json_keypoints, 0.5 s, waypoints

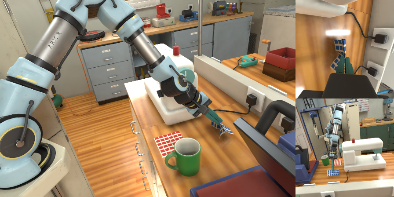R 652 -503 60, 41 -51 -76, 49 -58 66, 2. Camera 49 -609 525, 72 49 -50, 49 -86 -13
{"arm": {"points": [603.5, -441.8, 151.1, 647.0, -497.2, 53.3, 657.6, -509.7, 67.5]}}

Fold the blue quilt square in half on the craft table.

{"arm": {"points": [609.4, -447.4, 117.3, 665.9, -530.7, 51.2, 671.5, -538.4, 68.8]}}
